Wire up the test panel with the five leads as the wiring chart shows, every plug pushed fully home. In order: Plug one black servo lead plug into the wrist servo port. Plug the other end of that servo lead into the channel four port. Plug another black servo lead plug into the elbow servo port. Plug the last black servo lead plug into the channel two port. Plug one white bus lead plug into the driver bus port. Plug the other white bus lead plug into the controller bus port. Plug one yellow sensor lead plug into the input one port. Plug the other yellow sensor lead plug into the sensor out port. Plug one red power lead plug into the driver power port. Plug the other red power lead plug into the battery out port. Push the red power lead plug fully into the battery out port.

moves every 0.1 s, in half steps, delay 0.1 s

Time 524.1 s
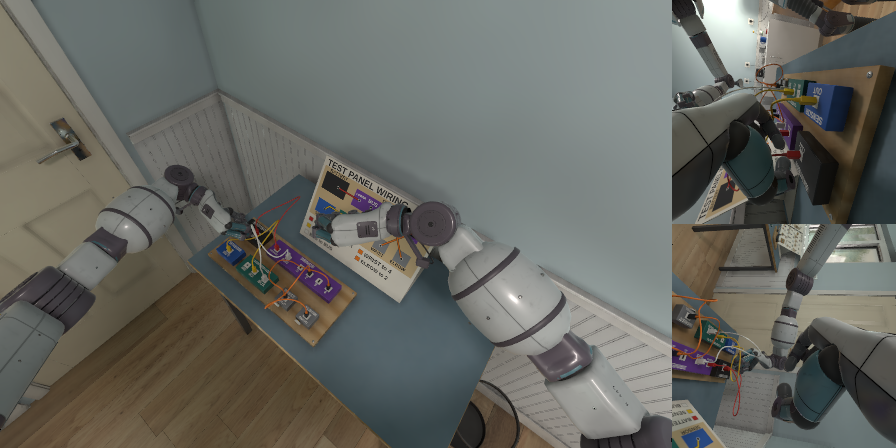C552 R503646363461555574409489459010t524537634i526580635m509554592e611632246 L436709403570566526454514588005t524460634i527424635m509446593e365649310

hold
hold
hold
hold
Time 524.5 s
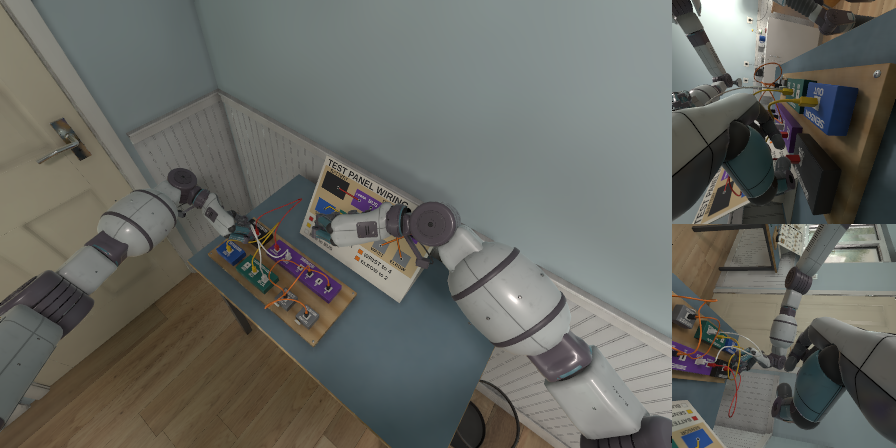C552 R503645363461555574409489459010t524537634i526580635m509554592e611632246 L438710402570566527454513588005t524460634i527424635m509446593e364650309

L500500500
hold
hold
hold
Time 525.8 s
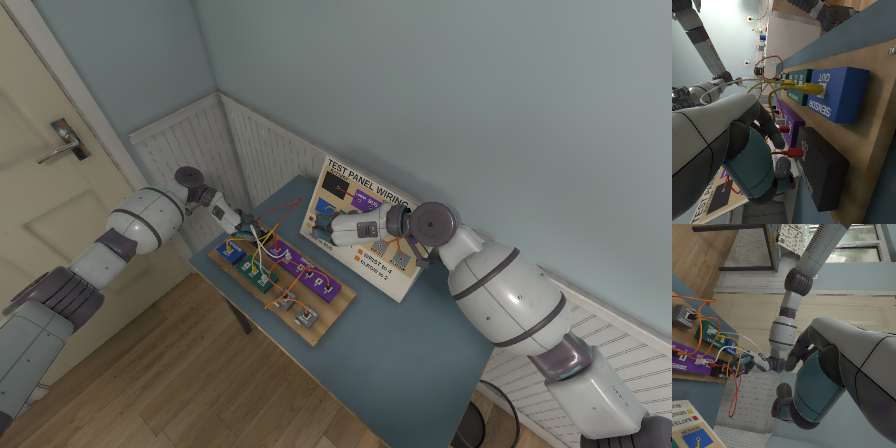C552 R503646363461555574409489459010t524537634i526580635m509554592e611632246 L443710404570566526454514588005t524460634i527424635m509446593e368650312

hold
hold
L501500498t500496500i500502500
L501498496502500501500t500493500i501505500
L501498496
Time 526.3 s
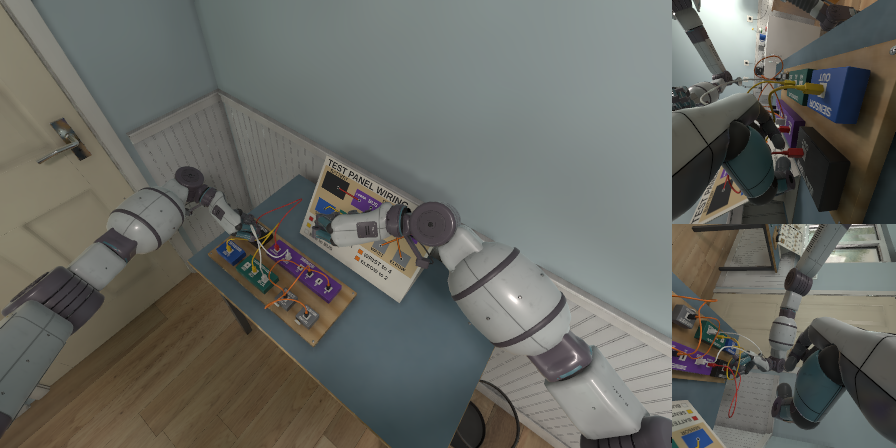C552 R503646363461555574409489459010t524537634i526580635m509554592e611632246 L443710404570566526454513588004t524459634i527424635m509446593e368650311

Li501505500
Lt500502500i500505500
Li500505500
Li500505500
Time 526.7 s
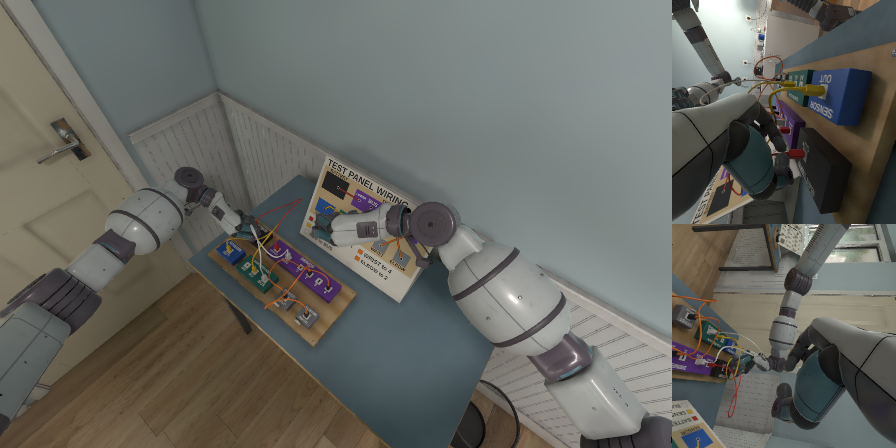C552 R503646363461555574409489459010t524537634i526580635m509554592e611632246 L443709403570566527454513588000t524454634i528431636m509446593e367650311

L500502500i501505499
Lt500496498i500503498
L498504499t501488495i502509495m500500497
L498506499t501486494i502510494m500501496
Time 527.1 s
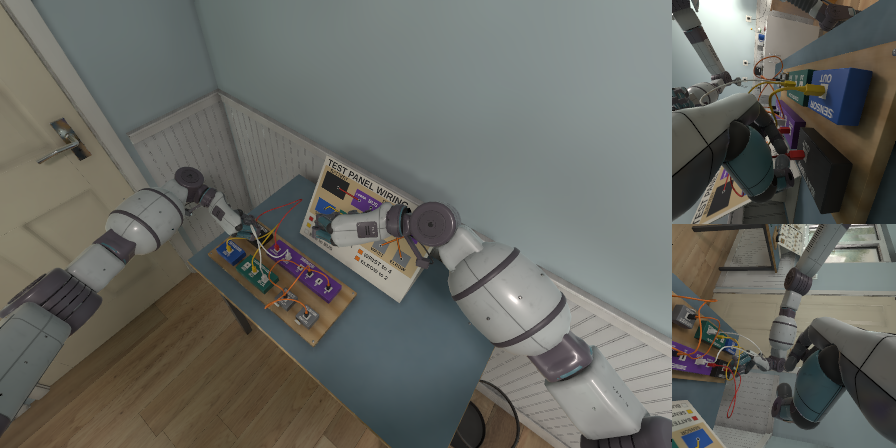C552 R503645363461555574409489459010t524536634i526580635m509554592e611632246 L443709403570566527454513588000t524456634i528435635m509446593e367650311

L500508500
L500512500t502487494i502511494m500500496
L502516501t502487493m500500496
L502516501t502486493i502512493m500500496
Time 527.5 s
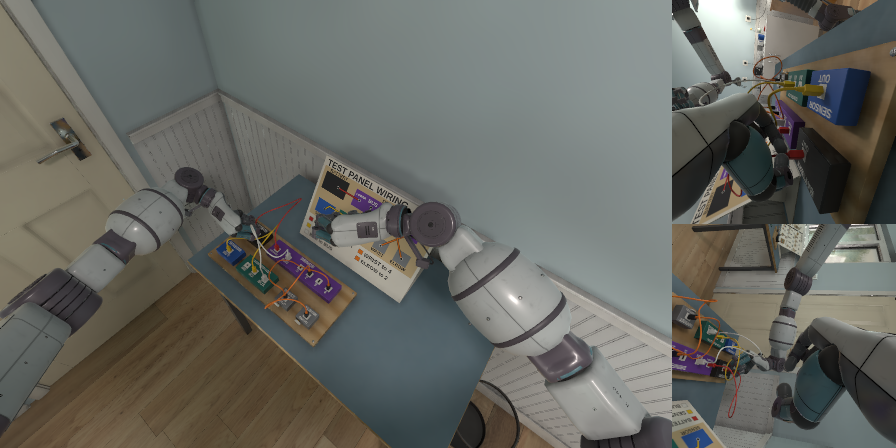C552 R503645362461555574409489459010t524537634i526580635m509554592e611632246 L443710403570566527454512588000t524454634i528435635m509446588e368650311

L502520501i502513493m500500496
L500522500t502485492i501513492
L497524501
Lt504485492i501513493m500499498
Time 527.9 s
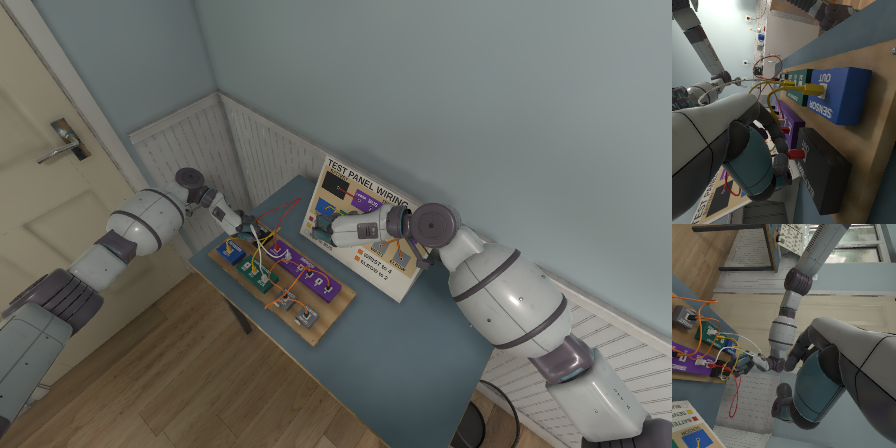C552 R503646362461555574409489459010t524537634i526580635m509554592e611632246 L443710403570566527454513588000t522454633i530435634m509446583e368650311

hold
Lt504484491i501514492
L499522502
R501500504 Lt505483491i503515492m500499499
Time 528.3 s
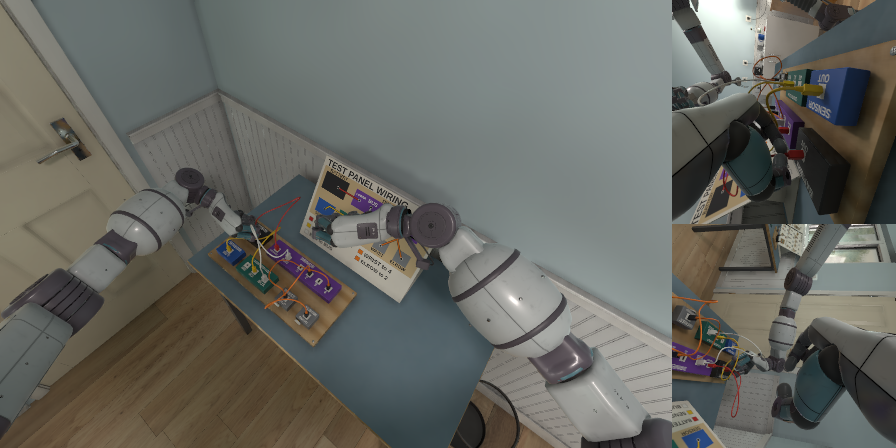C552 R503646362461555574409489459010t524537634i526580635m509554592e611633246 L443710403570566527454513588000t522453633i528435634m509445581e368650311

hold
L499520502t505482490i503516491m500500498
L500516500
L501510498m500500499
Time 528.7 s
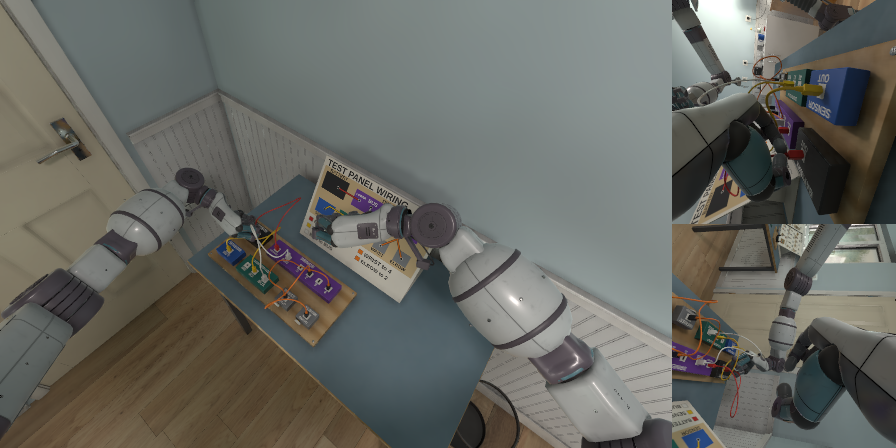C552 R503646362461555574409489459010t524537634i526580635m509554592e611633246 L443710403570566527454513588000t521453633i528435634m509444580e368650311

L499506497t505488493i502509494m500500503
L499504497502500501500t503500498i499495499m500501508
Lt503509500i498486501m500500509
L501502498t503511501i498484502m500500506
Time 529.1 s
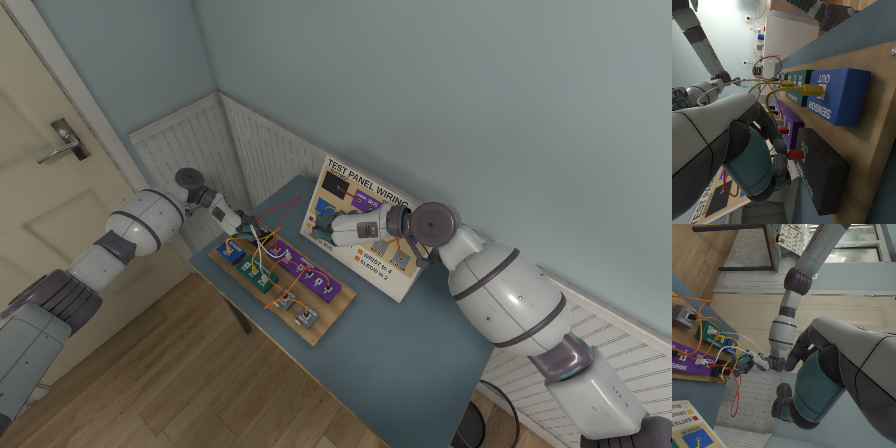C552 R503646363461555574409489459010t524537634i526580635m509554592e612633246 L443710403569567527454512588000t521453632i528435633m509445583e367651310

L501500498t502510501i498487502
Lt501508502i499496501m500501505
Lt500502500
Lt500499500i500501500
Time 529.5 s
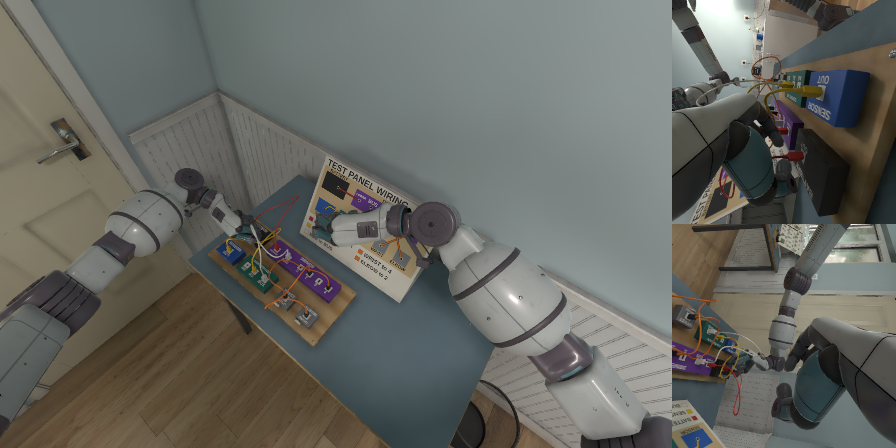C552 R503645363461555574409490459010t524537634i526580635m509554592e612632246 L443710403569567528454512588012t525465633i526419635m509445589e367651310

hold
L497498497t500498500
L481492494
L460480494
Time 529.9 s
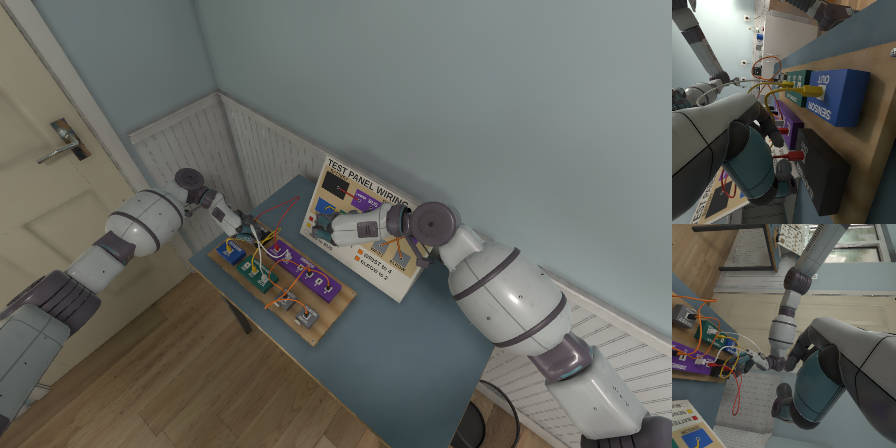C552 R503645363461555574409489459010t524537634i526580635m509554592e612632246 L443710403569566528454512588011t524464633i526420635m509446593e366651310

L441460501e459478496
L431440508e454468498
L431426508498496499500e446468492
L436420503498490499500e439472481
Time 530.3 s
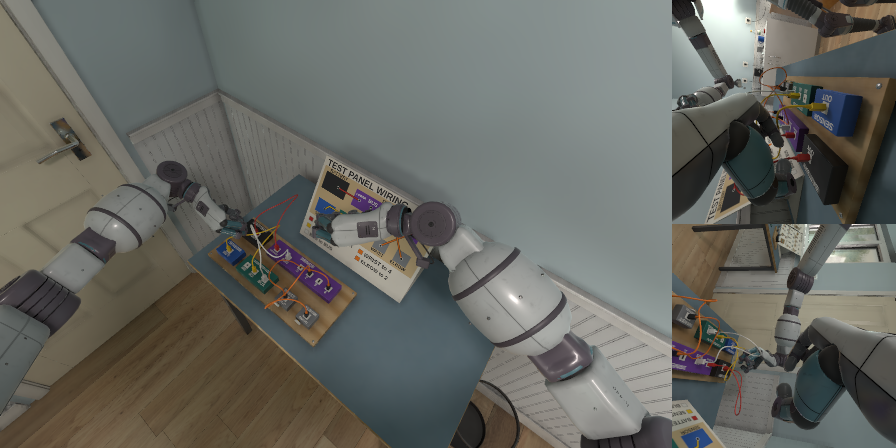C552 R503645363461555574409489459010t524537634i526580635m509554592e612632246 L431701403569566528454511588010t524463633i526420635m509446593e358647308

L438414498500488500500e432474471
L441414488501488498500e429474466
L442418478501486498500e425474458
L444418472501486498500e427472452
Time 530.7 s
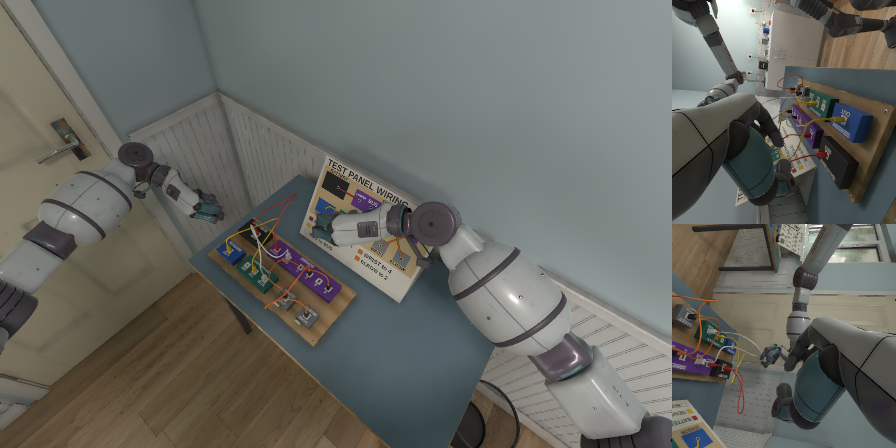C552 R503646363460555574409489459010t524537634i526580635m509554592e612633246 L417683402566567534446511583010t524463633i526420635m509446593e343641303

L447424469499488497500e433472454
L454438467498490499500e442474459
L466454473e456478467
L476464482501498498500
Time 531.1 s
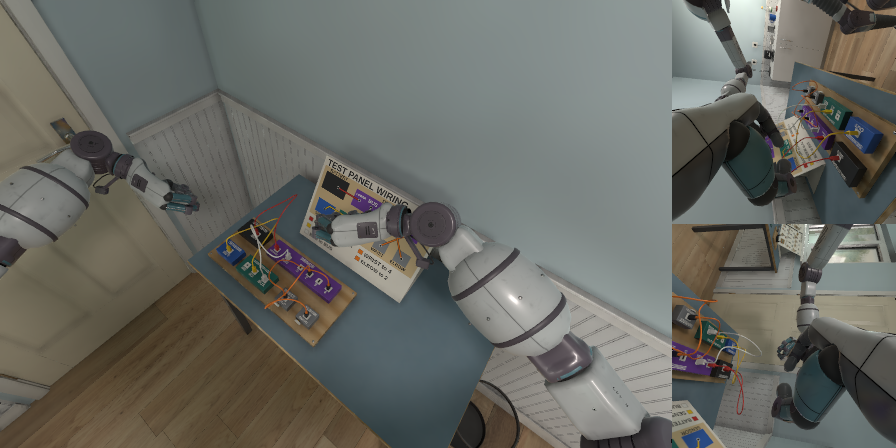C552 R503646362460555574409489459010t524537634i526580635m509554592e612633246 L406666396562567540438511577010t524463633i526420635m509446593e327634292

L488486490
hold
hold
hold
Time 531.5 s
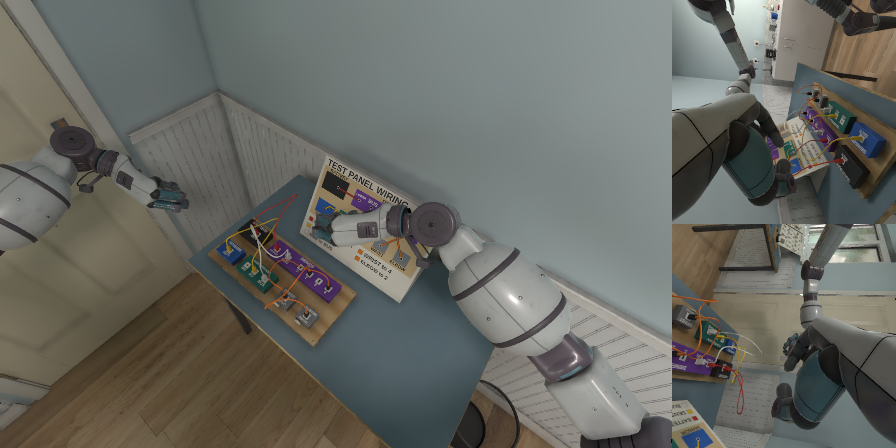C552 R503645363461555574409489459010t524537634i526580635m509554592e612633246 L403661394562566541437511577010t524463633i526420635m509446593e323632289

hold
hold
hold
hold
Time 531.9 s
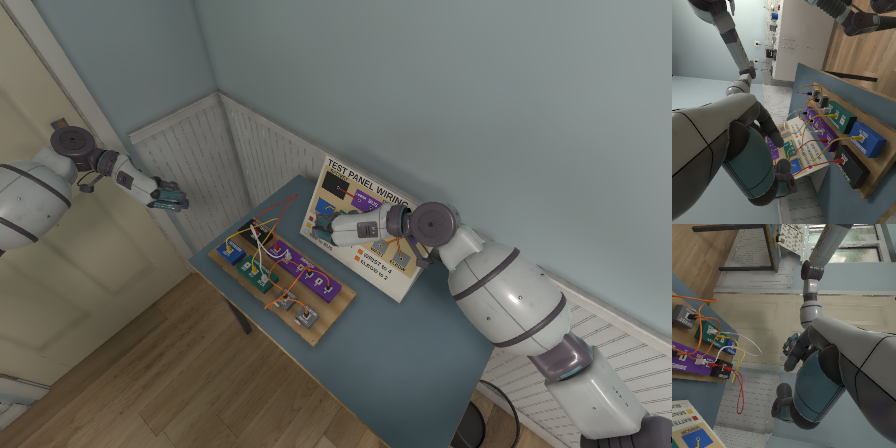C552 R503645363461555574409489459010t524537634i526580635m509554592e612633246 L403661394562566541437512577010t524463633i526420635m509446593e323632289

hold
hold
hold
hold
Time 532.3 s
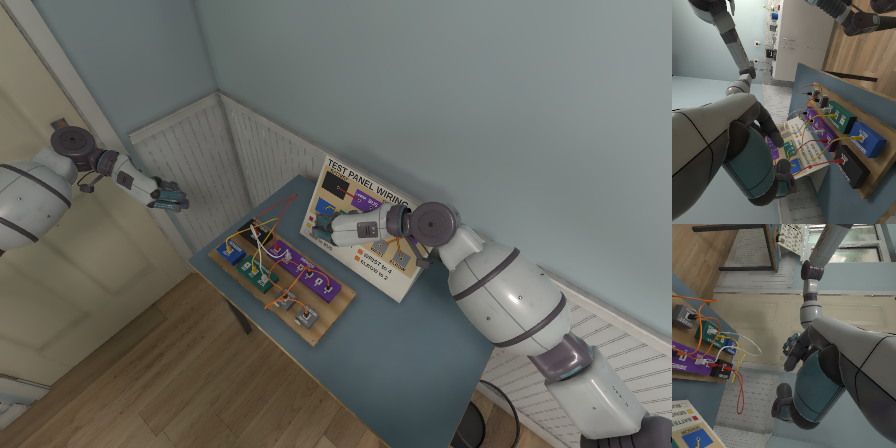C552 R503646363461555574409489459010t524537634i526580635m509554592e612633246 L403661394562566541437512577010t524463633i526420635m509446593e323632289

done
